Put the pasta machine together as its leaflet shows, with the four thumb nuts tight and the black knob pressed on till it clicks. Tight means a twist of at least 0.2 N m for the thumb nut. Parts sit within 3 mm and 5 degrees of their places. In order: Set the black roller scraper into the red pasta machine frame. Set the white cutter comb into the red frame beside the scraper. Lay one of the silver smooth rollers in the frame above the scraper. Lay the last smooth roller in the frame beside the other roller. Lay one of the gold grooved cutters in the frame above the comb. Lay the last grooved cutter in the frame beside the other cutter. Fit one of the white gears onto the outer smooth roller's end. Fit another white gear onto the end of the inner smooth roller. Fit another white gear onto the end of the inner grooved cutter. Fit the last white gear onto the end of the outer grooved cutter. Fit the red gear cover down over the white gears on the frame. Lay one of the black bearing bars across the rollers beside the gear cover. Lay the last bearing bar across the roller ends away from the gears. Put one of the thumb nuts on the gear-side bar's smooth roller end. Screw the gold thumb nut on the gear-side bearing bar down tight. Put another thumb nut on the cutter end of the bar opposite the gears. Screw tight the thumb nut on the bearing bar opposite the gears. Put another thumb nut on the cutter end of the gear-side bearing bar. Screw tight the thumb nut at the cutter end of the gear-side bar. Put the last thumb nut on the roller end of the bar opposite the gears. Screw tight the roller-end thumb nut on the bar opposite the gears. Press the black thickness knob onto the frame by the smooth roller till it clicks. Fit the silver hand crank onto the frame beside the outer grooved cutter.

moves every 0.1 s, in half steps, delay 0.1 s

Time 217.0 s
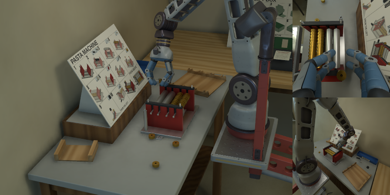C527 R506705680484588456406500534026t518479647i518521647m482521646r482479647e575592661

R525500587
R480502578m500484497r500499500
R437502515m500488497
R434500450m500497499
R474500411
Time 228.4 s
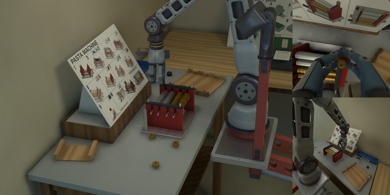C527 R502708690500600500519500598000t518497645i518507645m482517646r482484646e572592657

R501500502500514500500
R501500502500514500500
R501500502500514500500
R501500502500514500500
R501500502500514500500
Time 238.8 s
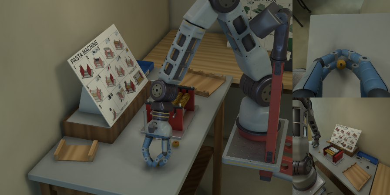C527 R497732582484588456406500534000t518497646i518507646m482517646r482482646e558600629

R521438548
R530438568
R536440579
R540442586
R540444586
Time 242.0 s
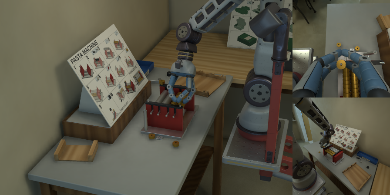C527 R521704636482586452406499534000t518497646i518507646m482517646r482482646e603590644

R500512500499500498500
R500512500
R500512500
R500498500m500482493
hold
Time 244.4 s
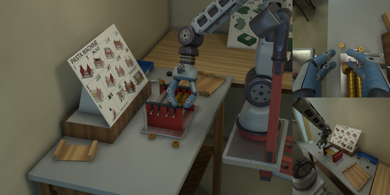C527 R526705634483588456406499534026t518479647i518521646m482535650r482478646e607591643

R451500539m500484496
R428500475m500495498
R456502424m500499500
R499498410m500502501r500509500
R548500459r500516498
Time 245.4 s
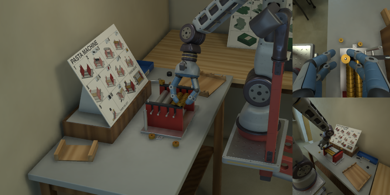C527 R525705641483588456406499534026t518479647i518521646m482525648r482479646e604590644

R456502424m500499500
R498498409
R547500457m500501500r500515497
R572500525r500505499
R544500576r500501500
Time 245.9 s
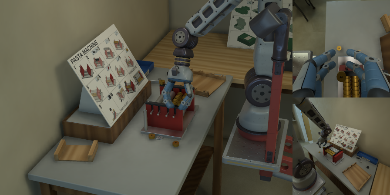C527 R521706629484589456406500534027t518479647i518521646m482521646r482478647e603590645

R498502589
R452502541m500485497
R428500475m500495499
R456502424m500499500
R498498409
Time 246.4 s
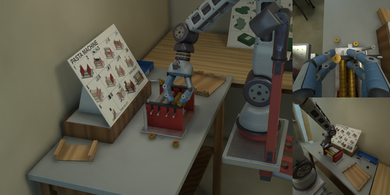C527 R519706640485588456406500534027t518479647i518521646m482521646r482471647e598590646

R548500459r500516497
R572500525r500505499
R544500576r500501500
R498502589r500499500
R452502541m500485497
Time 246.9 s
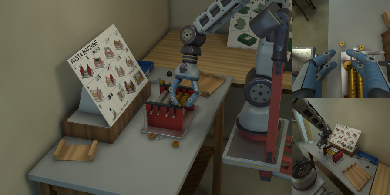C527 R526705636483588456406499534027t518479647i518521646m482534649r482480646e607591643

R428500475m500495499r500499500
R456502424m500499500
R500498408
R550500458r500516498
R572500525r500505499
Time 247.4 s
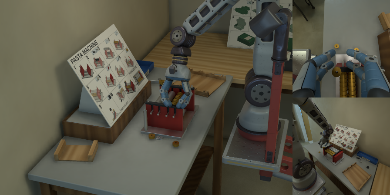C527 R517706630484589456406500534027t518479647i518521646m482521646r482475647e600590645

R542500577r500501500
R498502589
R452502541m500485497
R428500475m500495499
R456502424m500499500
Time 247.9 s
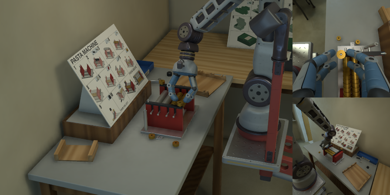C527 R522706642483588455406500534027t518479647i518521646m482522647r482479647e601590645

R500498408r500509499
R550500458r500516497
R572500525r500505499
R544500576r500501500
R498502589
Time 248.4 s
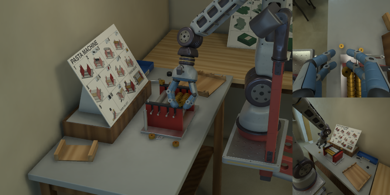C527 R524705632483588456406499534027t518479647i518521646m482527648r482480646e607591644

R452502541m500485496
R428502475m500495498r500499500
R456502424m500499500
R499498410r500510499
R550498458r500516498
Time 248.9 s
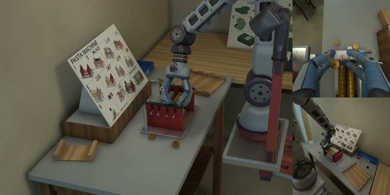C527 R517706635485588456406501534027t518479647i518521646m482520646r482466648e597590646

R572500525r500505499
R545500578r500501500
R498502589r500499500
R452502541m500485496
R428500475m500495499r500499500
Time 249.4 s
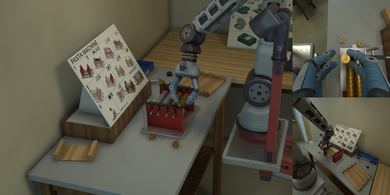C527 R525706641483588456406499534027t518479647i518521646m482525648r482480647e604590644

R456500424m500499500
R499498410r500509499
R550500458m500501500r500516497
R572500525r500505499
R544500576r500501500
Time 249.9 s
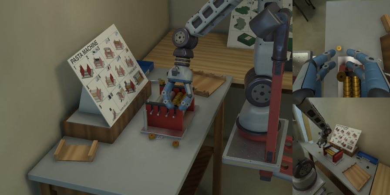C527 R523706630484588456406500534027t518479647i518521646m482521646r482480646e607591644

R498504589
R452502541m500485497
R429500476m500495499r500499500
R456500424m500499500
R499498410r500509499
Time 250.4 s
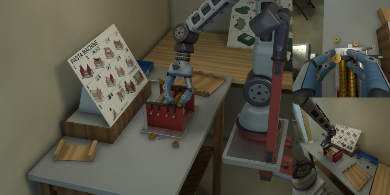C527 R517706638485588456406501534027t518479647i518521646m482521646r482465648e598590646

R550500458r500516497
R573500523r500505499
R536500558r500501500
R491502561
R482502540m500485497
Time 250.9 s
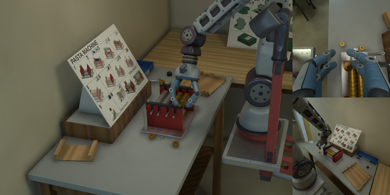C527 R525706636483588456406499534027t518479647i518521646m482530648r482480646e604590644

R490500515
Rm500498500
Rm500501500
R499500498503500498500
R494502485515500494500
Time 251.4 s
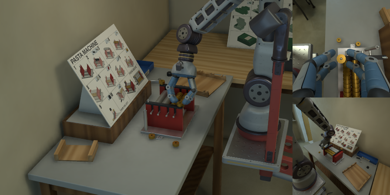C527 R523706639484588456406500534027t518479647i518521646m482521646r482479647e602590644

R491504473527500491500
R490502471532500488500
R493502479534500487500
R492504486534500487500
R495504491532502488500
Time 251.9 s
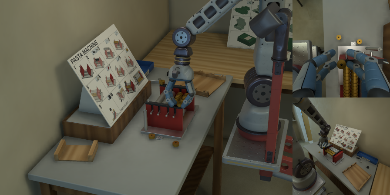C527 R521707635492597477406500534027t518479647i518521646m482521646r482479647e603590645

R497504495529502490500
R498504497524500493500
R498502497514500497500
hold
hold
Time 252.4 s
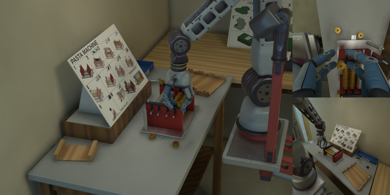C527 R521708634499600501406499535027t518479647i518521646m482521646r482479647e597590645

hold
Rt500507500i500495500m500493499r500506499
Rm500492498r500508498
Rt500508500i500495500m500492498r500499500
Rt500509498i500494499m500492497r500505500
Rt500509498i500494499r500508498
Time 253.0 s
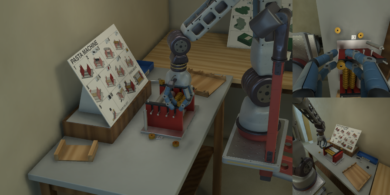C527 R521708634499600501406499535013t518487647i518516646m482517646r482479647e597590645

Rt500509498i500494499r500509497
Ri500494499
Ri500494498
Ri500494498
Ri500494498
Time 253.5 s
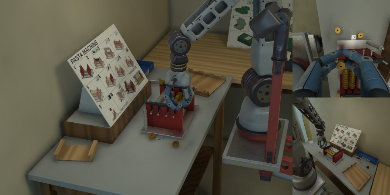C527 R521708634499600500406499535000t518496645i518509645m482517646r482480647e597590645

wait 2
R502500503499506498500t500500501i500500501m500502501r500499500
R504500507499512498500i500498501r500500501
R503500505500514500500t500501501i500497501r500501500
R501500502500514500500i500495500r500501500
R498500501500518500500t500502499i500496498m500495498r500505498
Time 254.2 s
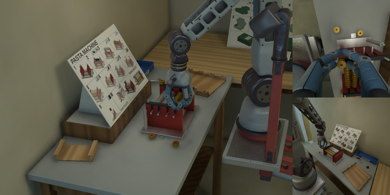C527 R521708635500600500410500543000t518495647i518508647m482520647r482480647e598590645

R497500502500524500500t500510495i500485492m500483494r500517494
R497500502500530500500t500519489i500473483m500470486r500529486
R497500502500534500500t500524484i500465476m500462479r500537479
R498500504500534500500
R496500505500536500500r500535480
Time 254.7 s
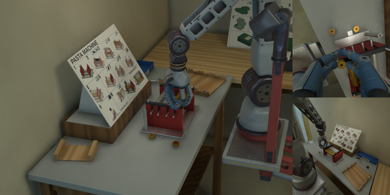C527 R520708636500600500422500563000t518497645i518507646m482518646r482484646e597590645

R496500505500536500500
R498500504500536500500
R499498505498536501500
R499498505498536501500
R499500505500536500500
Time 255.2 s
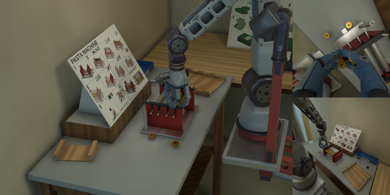C527 R519708637499600500449500586000t518497645i518507646m482518646r482484646e596590645

R499500505500536500500
R499500505500536500500
R499500505500536500500
R500500507499536498500
R500500507500536500500
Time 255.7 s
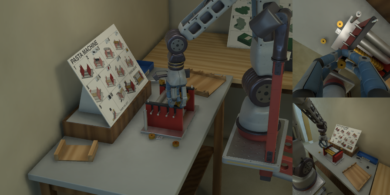C527 R519708638499600500476500597000t518497645i518507646m482518646r482484646e596590645

R501500506500536500500
R501498506500536500500
R501500506500536500500
R501500506500536500500
R501498506500536500500
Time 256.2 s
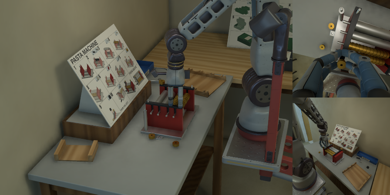C527 R518708640499600500512500599000t518497645i518507646m482517646r482483646e596590645

R501498506500536500500
R504500507500536500500
R504500507500536500500
R504500507499536498500
R503500505499536498500
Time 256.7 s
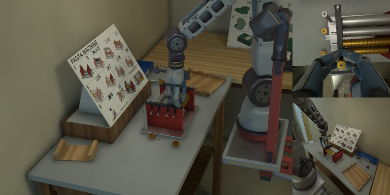C527 R519708641500600500543500590000t518497645i518507646m482517646r482483646e596590645

R503498505500536500500
R506498506498536501500
R506500506498536501500
R505500504500536500500
R505498504500536500500
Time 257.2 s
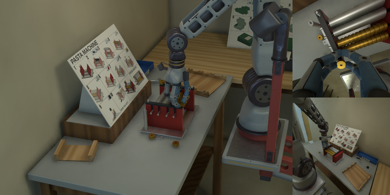C527 R520708642499600500568501574000t518497645i518507646m482517646r482483646e597590645

R505498504500536500500
R505500504500536500500
R506500503500534500500
R504498502500522500500
hold
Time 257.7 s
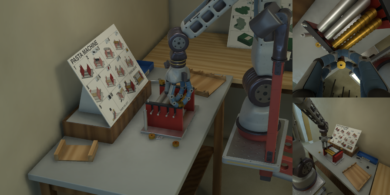C527 R521708643499600500587500549000t518497645i518507646m482517646r482482646e598590645

hold
Rt500522486i500467477m500465480
Rt500513491i500476485m500473487r500528486
Rt500496499i500497496m500490496r500511496
Rt500484501i500513501m500503500r500498500
Rt500484502i500515502m500505501r500497500
R500500500
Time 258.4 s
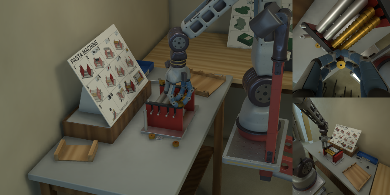C527 R521708643499600501587500549009t518487645i518511645m482519646r482480647e598590645

Rr500499500
hold
R500500500500498500500
R501500497499486503500i500501500m500499500
R501500497500470507500
